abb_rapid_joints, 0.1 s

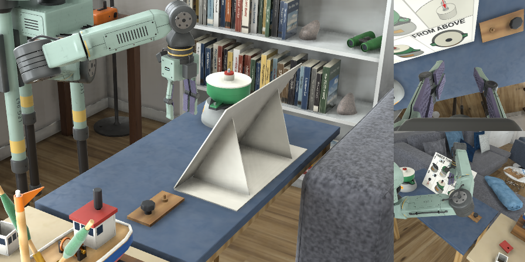R joints 67 108 -68 108 -66 104 -116, 646 -66 202, 0 1 -100, -29 -96 -1, 54. Torso joints 568. Base. Camera 1509 -1378 862, -48 77 -42, 85 53 1
MoveAbsJ [67.2,107.8,-68.5,108.1,-65.5,103.5,-116.0], vmax, fine, tool0;
g_MoveTo 54.3;
Set_torso [568.4];
Set_base [0.0,0.0,0.0];

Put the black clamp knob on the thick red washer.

MoveAbsJ [71.5,106.5,-71.2,105.6,-68.7,102.7,-123.1], vmax, fine, tool0;
